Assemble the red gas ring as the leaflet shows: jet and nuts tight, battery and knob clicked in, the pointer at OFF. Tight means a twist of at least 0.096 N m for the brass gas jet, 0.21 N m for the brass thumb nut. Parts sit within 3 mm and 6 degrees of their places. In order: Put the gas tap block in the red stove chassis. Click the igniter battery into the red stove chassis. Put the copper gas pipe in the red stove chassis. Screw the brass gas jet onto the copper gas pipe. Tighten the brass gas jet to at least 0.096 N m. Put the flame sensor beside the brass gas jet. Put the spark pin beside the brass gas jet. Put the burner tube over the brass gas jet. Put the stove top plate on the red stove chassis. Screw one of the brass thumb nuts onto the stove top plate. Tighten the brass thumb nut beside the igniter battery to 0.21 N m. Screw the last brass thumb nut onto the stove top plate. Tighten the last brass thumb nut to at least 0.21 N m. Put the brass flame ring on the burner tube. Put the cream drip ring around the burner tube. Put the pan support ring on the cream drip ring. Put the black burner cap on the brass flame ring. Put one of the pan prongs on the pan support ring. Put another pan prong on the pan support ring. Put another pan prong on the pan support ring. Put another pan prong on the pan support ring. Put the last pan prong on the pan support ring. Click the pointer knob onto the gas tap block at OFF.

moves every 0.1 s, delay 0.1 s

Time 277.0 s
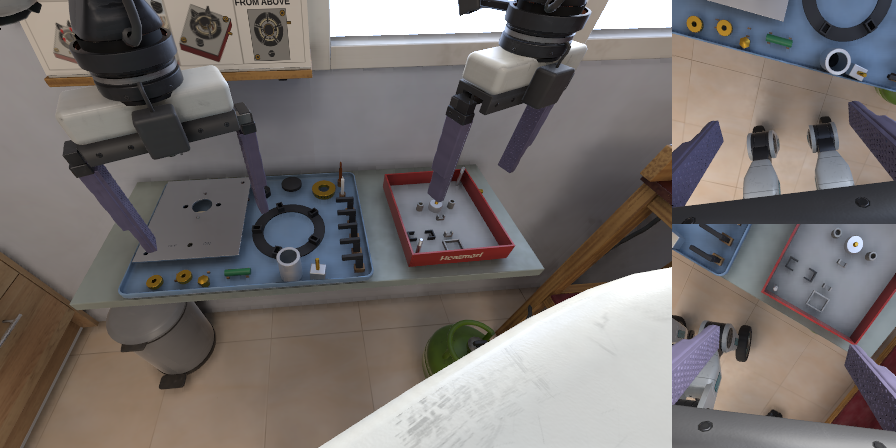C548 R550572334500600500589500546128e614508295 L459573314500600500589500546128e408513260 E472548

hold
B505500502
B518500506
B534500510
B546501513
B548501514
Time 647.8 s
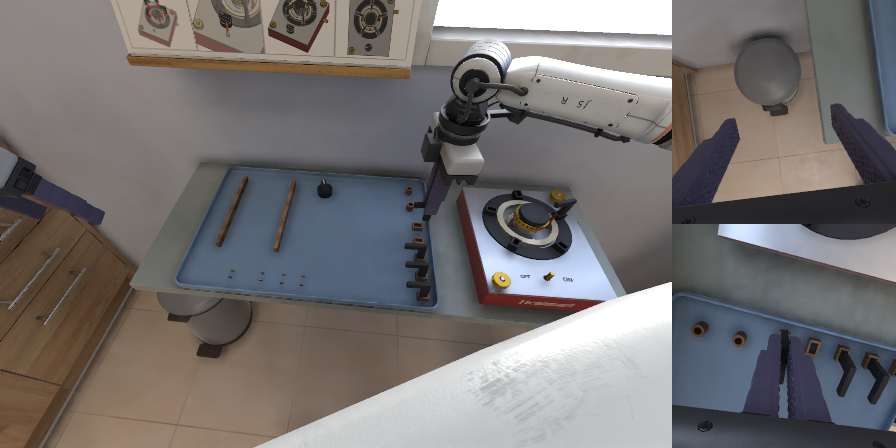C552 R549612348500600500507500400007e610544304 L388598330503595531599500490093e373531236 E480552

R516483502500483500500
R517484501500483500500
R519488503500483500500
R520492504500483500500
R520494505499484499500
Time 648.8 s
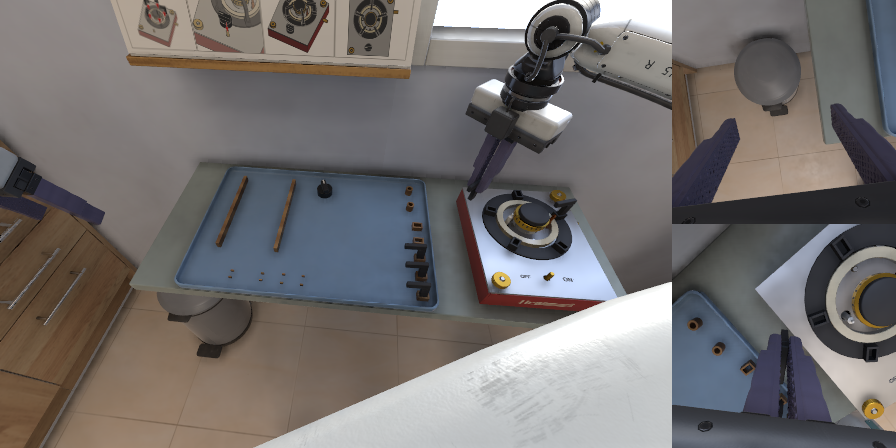C552 R569602351500600500563500422007e618540296 L388598330503595531599500490093e373531236 E480552

R520494505500484499500
R520494505500483500500
R520497504500483500500
R519500504500484500500
R518501504500484500500
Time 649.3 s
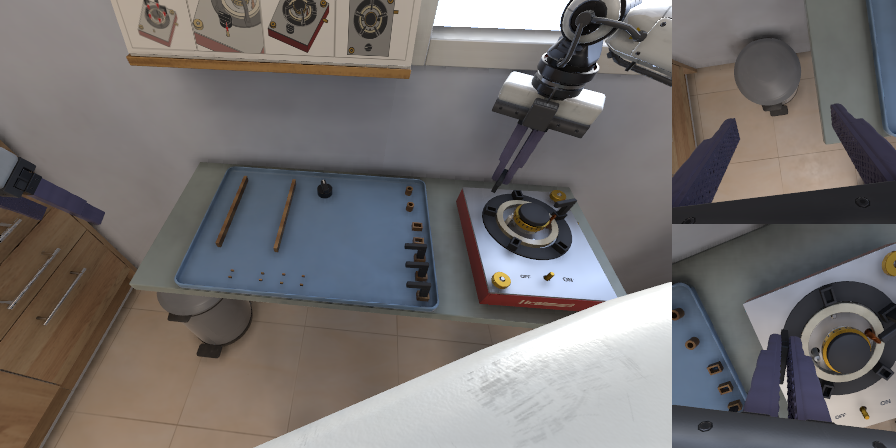C552 R581599354500600500585500448007e622539292 L388598330503595531599500490093e373531236 E480552

R518501503500484499500
R519502503500484499500
R518502504500483500500
R518502504500483500500
R517502503500485500500
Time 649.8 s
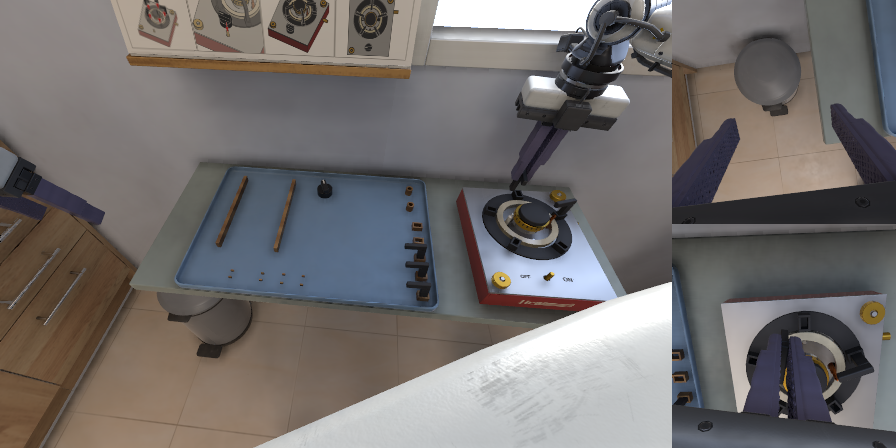C552 R590600356500600500597500474007e623538289 L388598330503595531599500490093e373531236 E480552

R512503502501490500500
R506504501501495500500
R503505501500498499500
R503505501500498499500
R503505500500498500500
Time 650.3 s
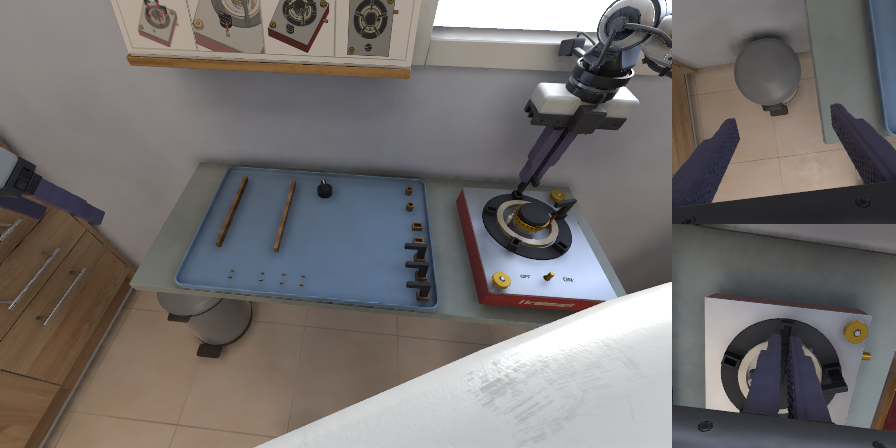C552 R595603357501600500599499489007e624538288 L388598330503595531599500490093e373531236 E480552

R503505500500498500500
hold
hold
hold
R500501500
R500502500
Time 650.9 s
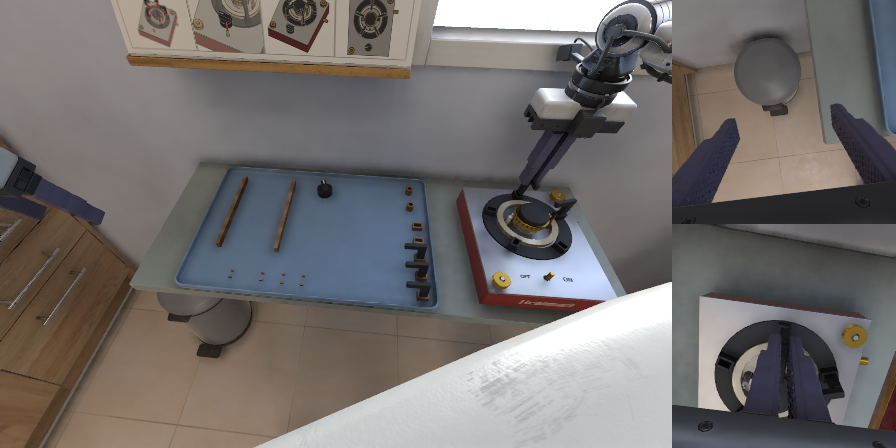C552 R595604357501600500600499490007e624539287 L388598330503595531599500490093e373531236 E480552

R501502500
R500502500
R500502500
hold
R500503500
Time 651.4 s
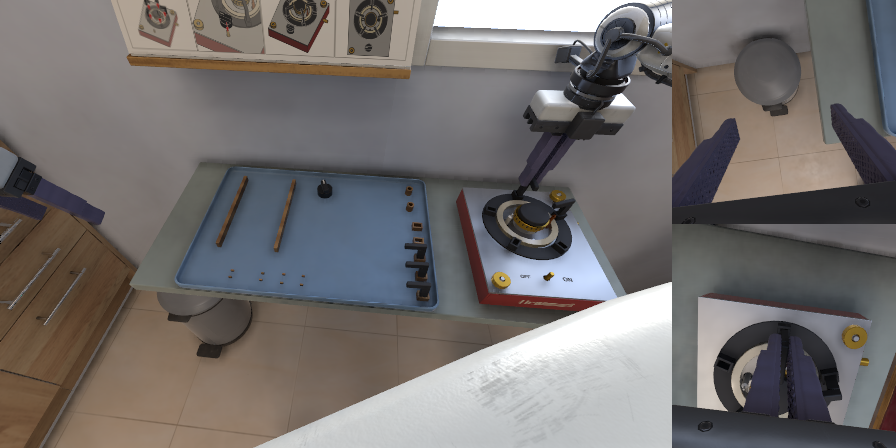C552 R596605357501600501600499490007e624539288 L388598330503595531599500490093e373531236 E480552

R500504500
hold
hold
R500503500
R500502500
R500501500
R500500500
R500499500
hold
hold
hold
R500500500
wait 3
R500501500
hold
R500501499
R500502500
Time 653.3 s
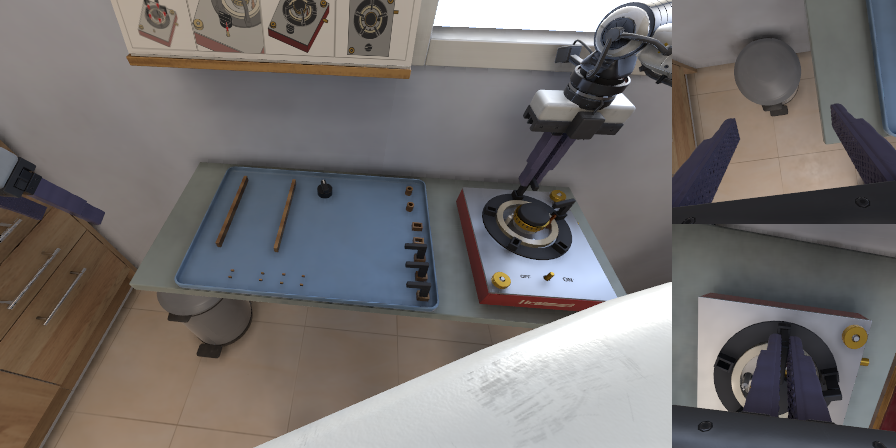C552 R595605357501600501600499490007e624539287 L388598330503595531599500490093e373531236 E480552

hold
R500502500
hold
hold
hold
R500501500
hold
R499501500
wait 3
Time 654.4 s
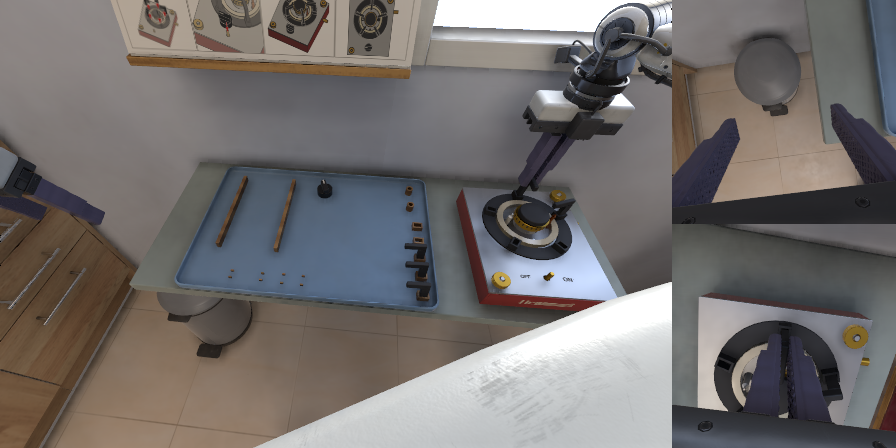C552 R595605357501600500600499490007e624539287 L388598330503595531599500490093e373531236 E480552

R500500500500500501500
hold
hold
R499499500
hold
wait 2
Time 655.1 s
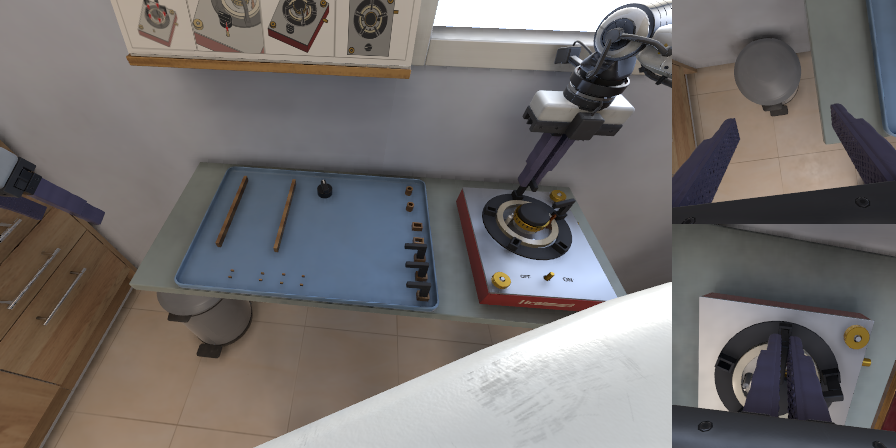C552 R595605357500600500600500490007e624539287 L388598330503595531599500490093e373531236 E480552

R500500501
R500501501
R500501500
R500501500
R500502499
R500503499
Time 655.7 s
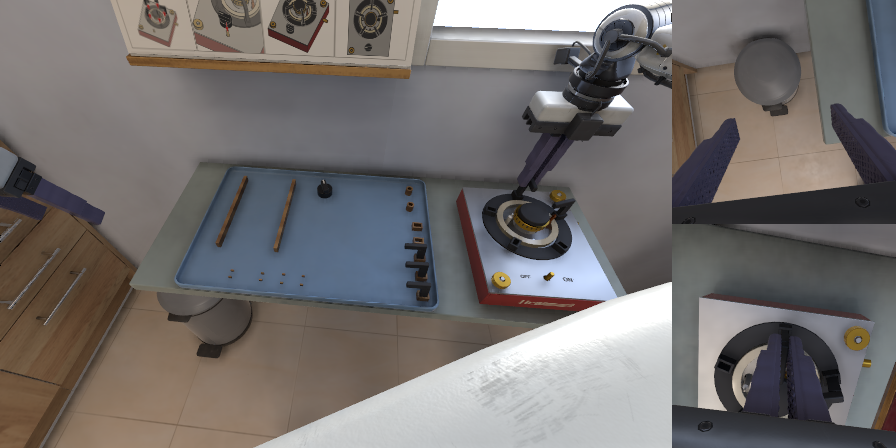C552 R595606357500600500600500490007e624539287 L388598330503595531599500490093e373531236 E480552

R500503500
R500503500
R500503500
R500503500
R501503500
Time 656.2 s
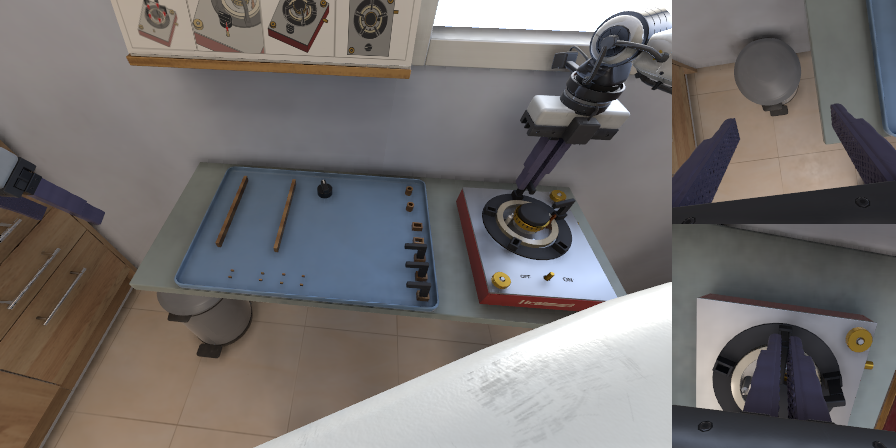C552 R595608357500600500600500490007e624539287 L388598330503595531599500490093e373531236 E480552

R501502500
R500501500
hold
hold
R500500500500500500515
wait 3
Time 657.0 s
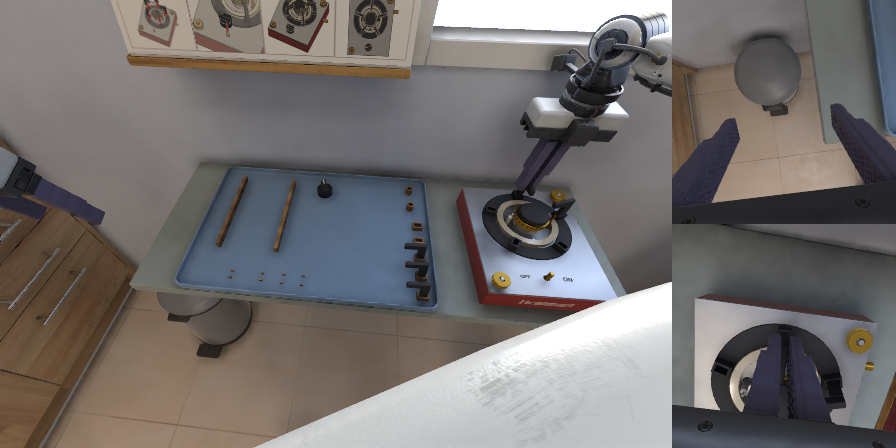C552 R595608357500600500600500490015e624539287 L388598330503595531599500490093e373531236 E480552

hold
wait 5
R500497500
R500492500
R499488500
R500488500
